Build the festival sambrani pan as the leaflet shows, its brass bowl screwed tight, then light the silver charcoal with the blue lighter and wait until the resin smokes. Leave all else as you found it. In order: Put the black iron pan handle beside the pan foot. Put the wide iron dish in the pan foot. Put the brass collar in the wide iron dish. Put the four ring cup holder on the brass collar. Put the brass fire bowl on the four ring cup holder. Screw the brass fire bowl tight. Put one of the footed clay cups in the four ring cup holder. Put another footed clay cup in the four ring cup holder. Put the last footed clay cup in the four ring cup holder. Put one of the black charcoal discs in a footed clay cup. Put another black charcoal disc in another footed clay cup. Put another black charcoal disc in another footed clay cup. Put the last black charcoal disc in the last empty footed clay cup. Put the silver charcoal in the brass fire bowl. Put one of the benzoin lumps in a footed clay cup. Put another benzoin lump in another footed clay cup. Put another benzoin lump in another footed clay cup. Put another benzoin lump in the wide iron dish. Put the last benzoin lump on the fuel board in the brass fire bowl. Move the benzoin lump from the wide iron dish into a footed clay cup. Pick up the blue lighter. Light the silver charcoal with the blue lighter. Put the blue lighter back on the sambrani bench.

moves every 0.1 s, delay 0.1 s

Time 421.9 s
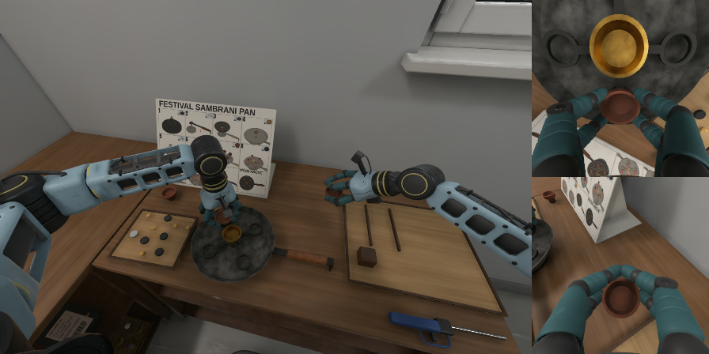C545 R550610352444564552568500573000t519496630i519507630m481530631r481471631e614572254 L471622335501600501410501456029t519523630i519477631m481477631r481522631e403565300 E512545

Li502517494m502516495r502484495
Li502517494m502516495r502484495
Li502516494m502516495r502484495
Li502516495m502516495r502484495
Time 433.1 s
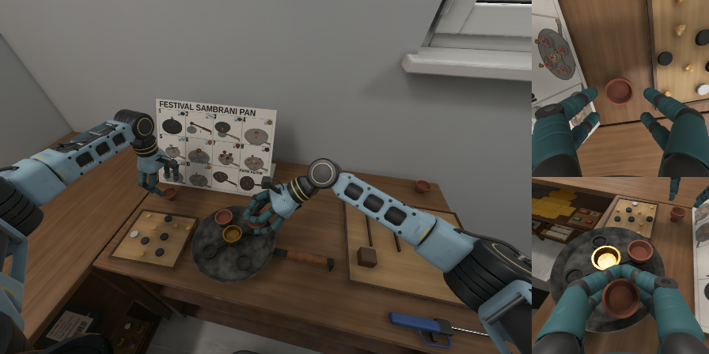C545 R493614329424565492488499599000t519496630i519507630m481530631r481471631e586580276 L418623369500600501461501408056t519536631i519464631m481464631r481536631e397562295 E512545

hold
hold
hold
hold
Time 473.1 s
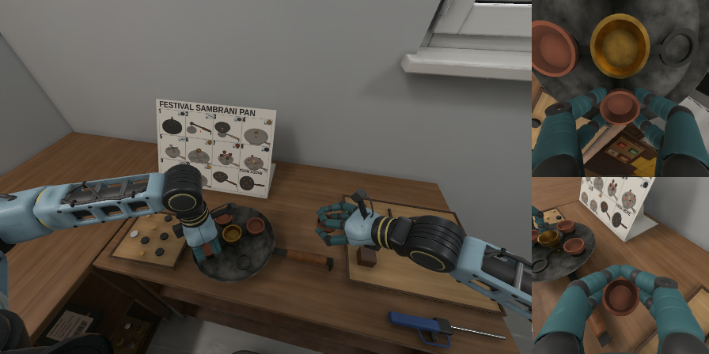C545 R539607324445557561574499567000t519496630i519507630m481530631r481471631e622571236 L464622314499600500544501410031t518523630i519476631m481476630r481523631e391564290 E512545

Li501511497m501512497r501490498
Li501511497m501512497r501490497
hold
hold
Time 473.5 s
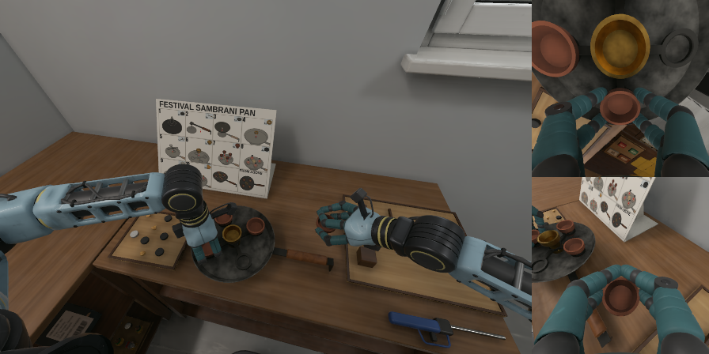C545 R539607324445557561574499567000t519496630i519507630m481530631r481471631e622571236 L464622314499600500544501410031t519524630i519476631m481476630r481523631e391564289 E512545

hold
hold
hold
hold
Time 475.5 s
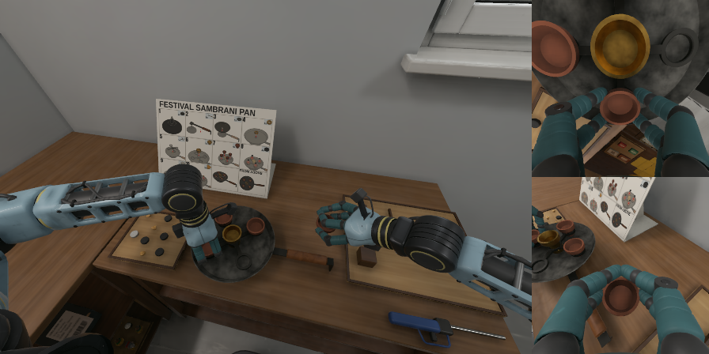C545 R539607324445558561574499567000t519496630i519507630m481530631r481471631e622571236 L464622314499600500544501410031t519523630i519476631m481476630r481523631e391564289 E512545

hold
hold
hold
hold
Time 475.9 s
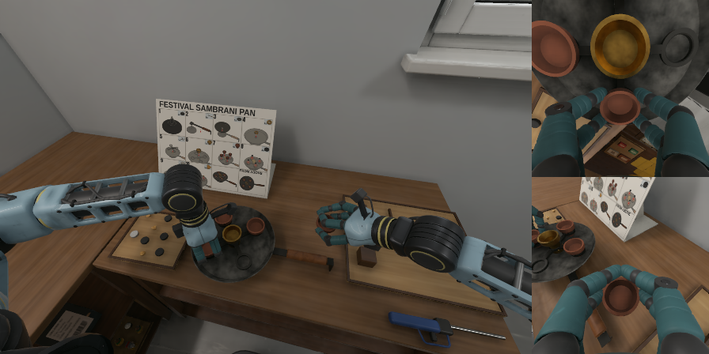C545 R539607324445558561574499567000t519496630i519507630m481530631r481471631e622571236 L464622314499600500544501410031t519523630i519476631m481476630r481523631e391564289 E512545

hold
hold
hold
Li501511497m501512497r501490497
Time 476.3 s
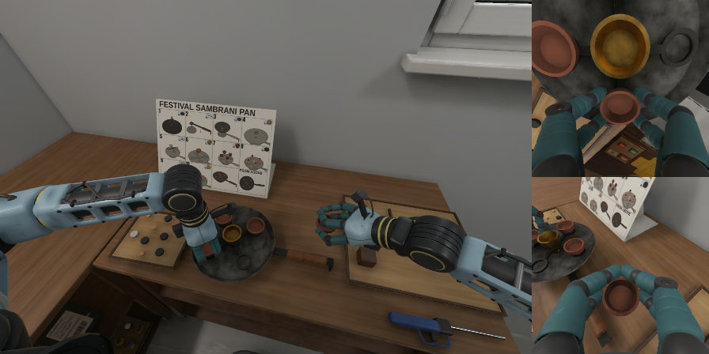C545 R539607324445558561574499567000t519496630i519507630m481530631r481471631e622571236 L464622314499600500544501410031t519523630i519476631m481476630r481523631e391564289 E512545

Li501511497m501512497r501490497
Li501511497m501512497r501490498
Li501511497m501512497r501490498
Li501511497m501512497r501490497
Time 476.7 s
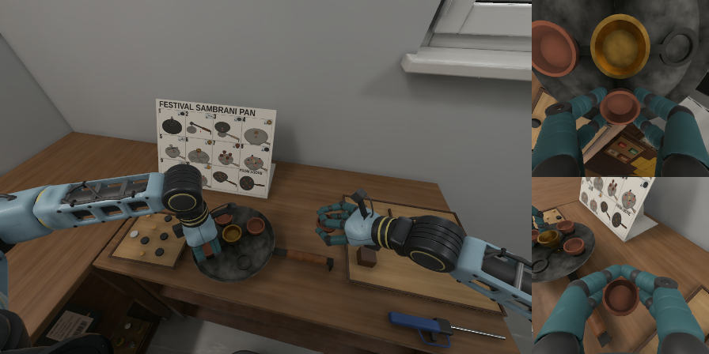C545 R539607324445558561574499567000t519496630i519507630m481530631r481471631e622571236 L464622314499600500544501410031t519523630i519476631m481476630r481523631e391564289 E512545

Li501511497m501512497r501490497
Li501511497m501512497r501490497
Li501511497m501512497r501490497
Li501511497m501512497r501490497
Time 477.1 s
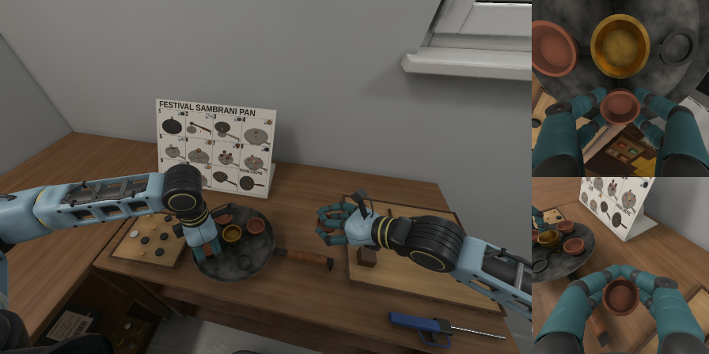C545 R539607324445558561574499567000t519496630i519507630m481530631r481471631e622571236 L464622314499600500544501410031t519523630i519476631m481476631r481523631e391564289 E512545

Li501511497m501512496r501490497
Li501511497m501512496r501490497
Li501511497m501512496r501490497
Li501511497m501512497r501490497
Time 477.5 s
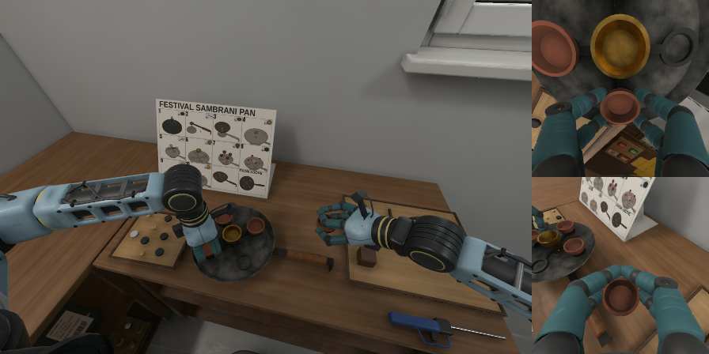C545 R539607324445558561574499567000t519496630i519507630m481530631r481471631e622571236 L464622314499600500544501410031t519524630i519476631m481476630r481523631e391564289 E512545

Li501511497m501512497r501490497
Li501511497m501512497r501490497
Li501511497m501512497r501490497
Li501511497m501512497r501490497
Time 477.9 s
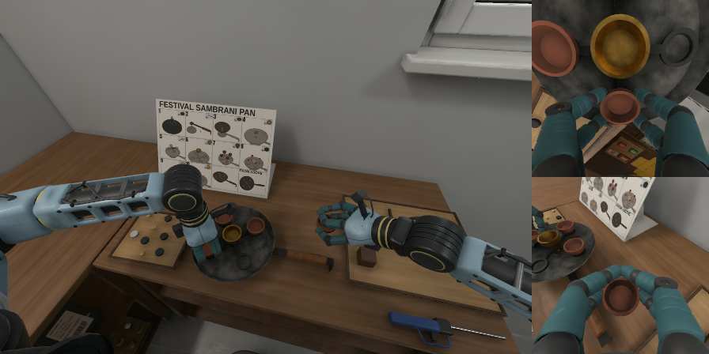C545 R539607324445558561574499567000t519496630i519507630m481530631r481471631e622571236 L464622314499600500544501410031t519523630i519476631m481476631r481523631e391564289 E512545

Li501511497m501512497r501490497
Li501511497m501512496r501490497
Li501511497m501512496r501490497
Li501511497m501512496r501490497
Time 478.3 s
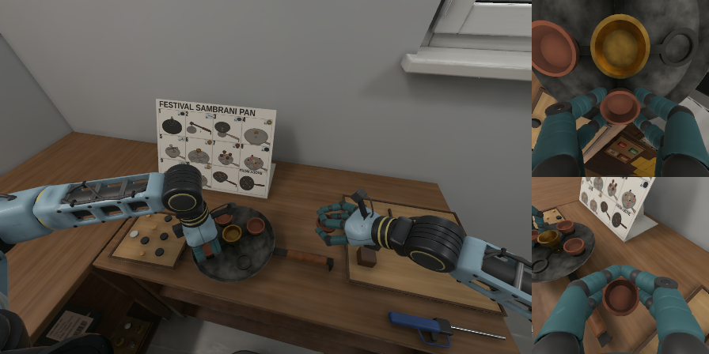C545 R539607324445558561574499567000t519496630i519507630m481530631r481471631e622571236 L464622314499600500544501410031t519523630i519476631m481476631r481523631e391564289 E512545

Li501511497m501512497r501490497
Li501511497m501512497r501490497
Lt499494498i501510497m501510497r501492497
Li501510497m501510497r501492497
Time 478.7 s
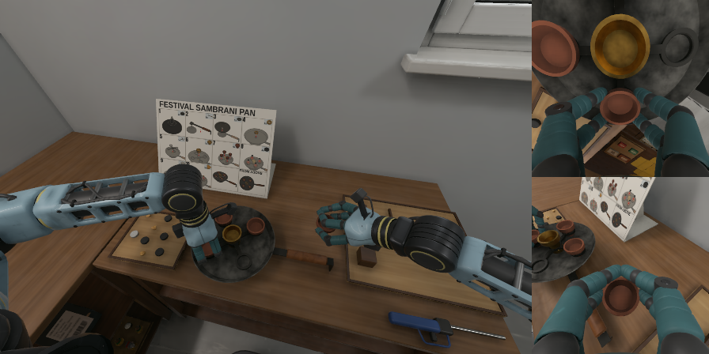C545 R539607324445558561574499567000t519496630i519507630m481530631r481471631e622571236 L464622314499600500544501410031t519524630i519476631m481476631r481523631e391564289 E512545

Li501510497m501510497r501492497
Li501509498m501510497r501491498
Li501509498m501510497r501491498
Li501509497m501510497r501491498
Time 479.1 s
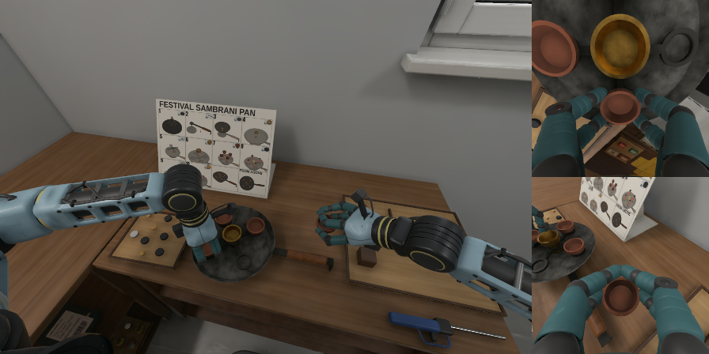C545 R539607324445558561574499567000t519496630i519507630m481530631r481471631e622571236 L464622314499600500544501410031t518524630i519476631m481476630r481523630e391564289 E512545

Li501509498m501510497r501491498
Li501509498m501510497r501491498
Li501509498m501510497r501491498
Li501509498m501510497r501491498
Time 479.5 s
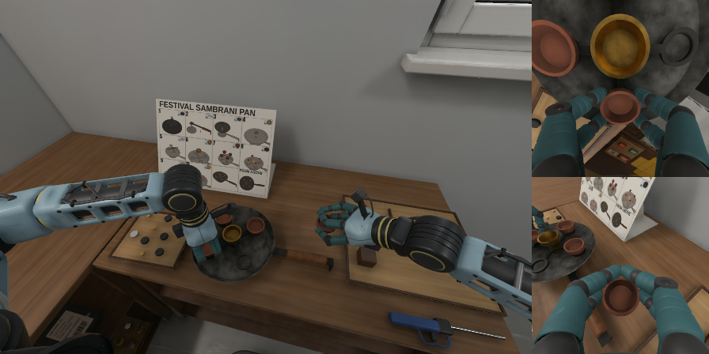C545 R539607324445558561574499567000t519496630i519507630m481530631r481471631e622571236 L464622314499600500544501410031t518524630i519476631m481476630r481523631e391564289 E512545

Li501509498m501510498r501491498
Li501509498m501510498r501491498
Li501509498m501510498r501491498
Li501510498m501510497r501491498
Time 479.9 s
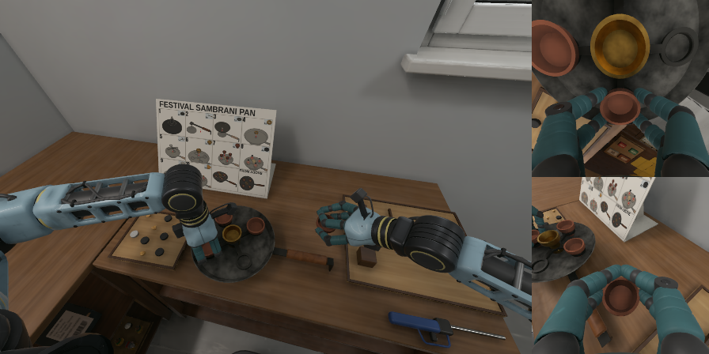C545 R539607324445557561574499567000t519496630i519507630m481530631r481471631e622571236 L464622314499600500544501410031t518524630i519476631m481476631r481523631e391564289 E512545

Li501510498m501511497r501491498
Li501510497m501511497r501491498
Li501509497m501510497r501491498
Li501509497m501510497r501491498
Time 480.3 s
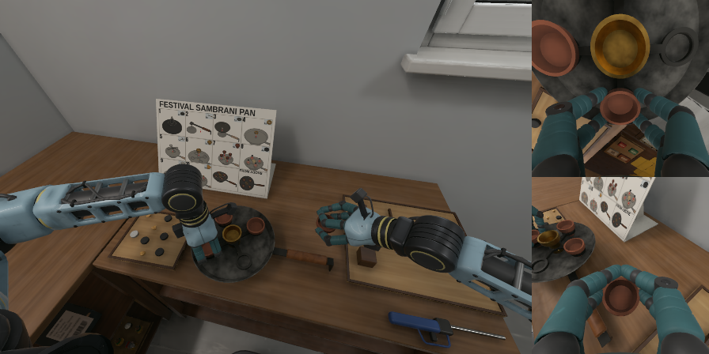C545 R539607324445558561574499567000t519496630i519507630m481530631r481471631e622571236 L464622314499600500544501410031t518524630i519477631m481476631r481523631e391564289 E512545

Li501509498m501510497r501491498
Li501509498m501510497r501491498
Li501509498m501510497r501491498
Li501509498m501510497r501491498
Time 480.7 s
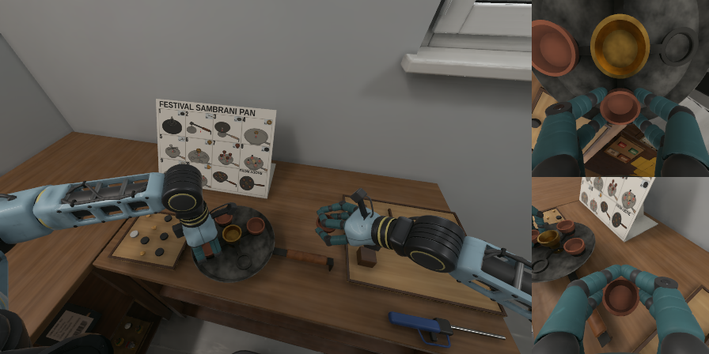C545 R539607324445558561574499567000t519496630i519507630m481530631r481471631e622571236 L464622314499600500544501410031t518524630i519476631m481476631r481523631e391564289 E512545

Li501509498m501510497r501491498
Lt500494499i501510498m501510497r501491498
Li501510498m501510497r501491498
Li501509498m501510497r501491498
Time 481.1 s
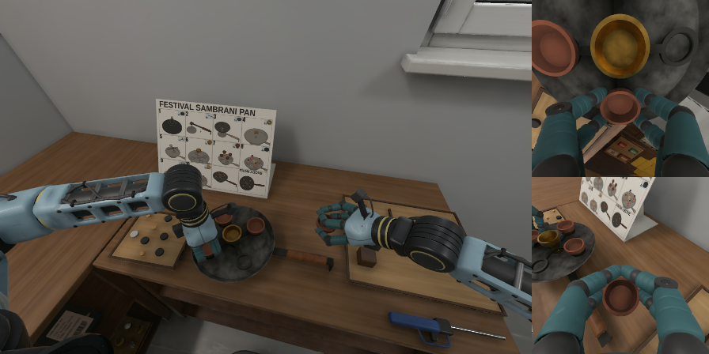C545 R539607324445558561574499567000t519496630i519507630m481530631r481471631e622571236 L464622314499600500544501410031t519524630i519477631m481476631r481523631e391564289 E512545

Li501509497m501510497r501491497
hold
hold
hold
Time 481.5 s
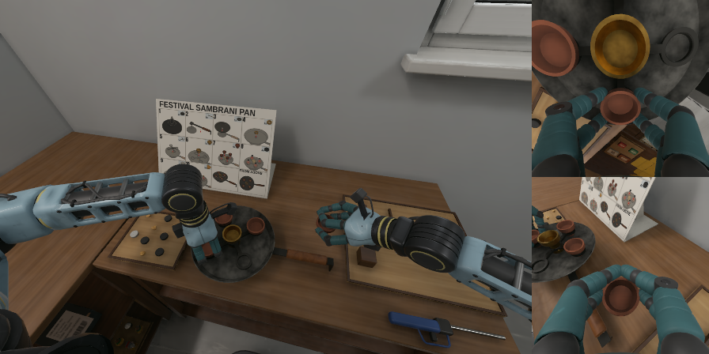C545 R539607324445558561574499567000t519496630i519507630m481530631r481471631e622571236 L464622314499600500544501410031t519524630i519477631m481477631r481523631e391564289 E512545

hold
hold
hold
hold
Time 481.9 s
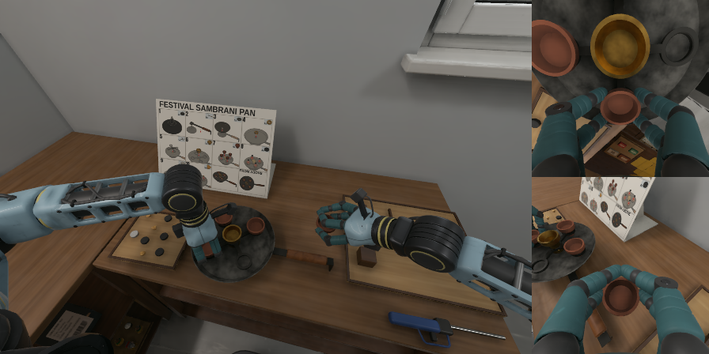C545 R539607324445558561574499567000t519496630i519507630m481530631r481471631e622571236 L464622314499600500544501410031t519524630i519477631m481477631r481523631e391564289 E512545

L500500499t500496499i501506498m501506498r501494498
Lt500499500i500501500m500502500r500499500
Lt500502500i500498500m500498500r500502500
Lt500504500i500497500m500496500r500504500
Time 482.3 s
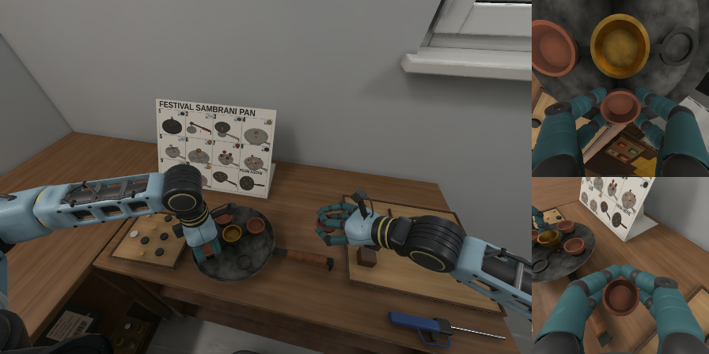C545 R539607324445557561574499567000t519496630i519507630m481530631r481471631e622571236 L464622314499600500544501410033t519525631i519476631m481476631r481524631e391564289 E512545

Lt500507500i500493500m500493500r500507500
Lt500511500i500488500m500489500r500512500
Lt500508500i500491500m500491500r500509500
hold
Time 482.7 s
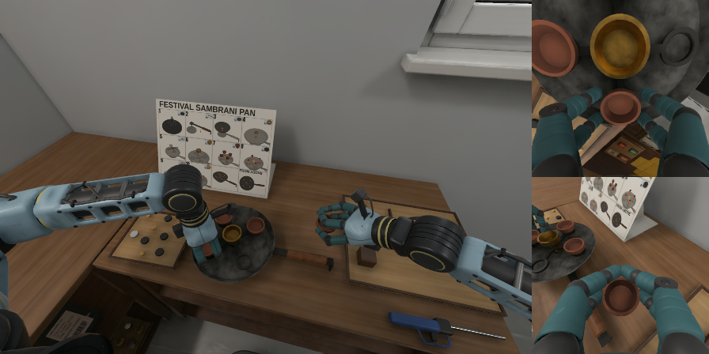C545 R539607324445558561574499567000t519496630i519507630m481530631r481471631e622571236 L464622314499600500544501410050t519534631i519468631m481468631r481532631e391564289 E512545

Lm500498500r500502500
hold
R499499499 L500498499
R494499497499502502500 L499492499
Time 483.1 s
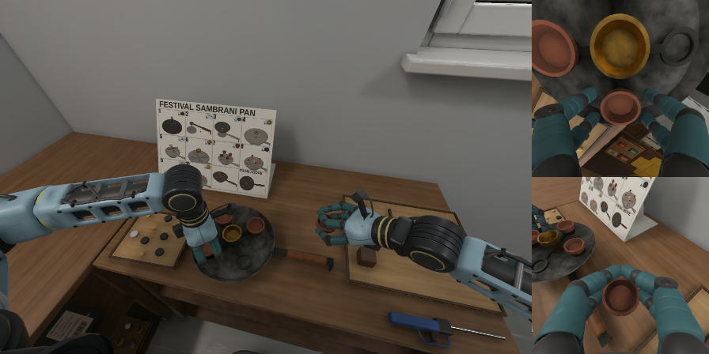C545 R539607324445558561574499567000t519496630i519507630m481530631r481471631e622571236 L464622314499600500544501410055t519536631i519464631m481464631r481536631e391564289 E512545

R488499495497503503500 L499484499
R480499492495505506500 L497474499
R474500489493507508500 L494469500501502500500
R468499487491509509500 L489472501502507499500
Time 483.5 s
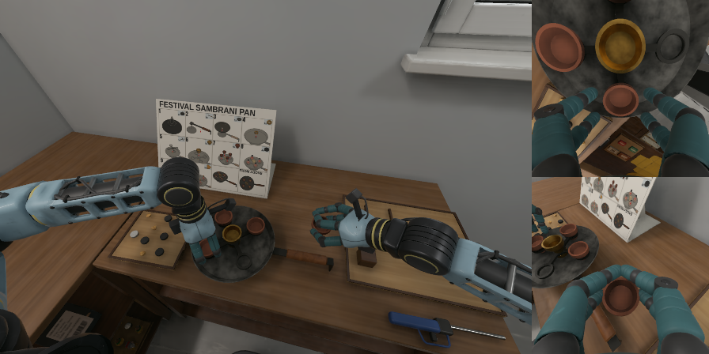C545 R534607322445557561577505564000t519496630i519507630m481530631r481471631e621572237 L463617314499600501544501410055t519536631i519464631m481464631r481536631e390563289 E512545

R466499486491510510500 L485481502503513497500
R465498485491510510500 L480488502504517497500
R464499485491510511500 L477493503504519496500
R464499485490510511500 L475495503505519496500
